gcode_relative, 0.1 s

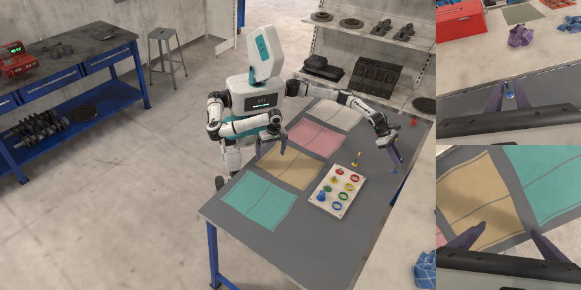R 438 -52 921, 0 0 -100, 0 -100 0, 128. L 672 568 917, 63 34 -70, 47 -88 0, 28. Base. Camera 1481 -597 2052, -72 18 -67, 26 96 -2

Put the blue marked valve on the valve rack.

T2 G91 G1 X0.0 Y0.0 Z0.0 A0.0 B0.0 C0.0 S19.5
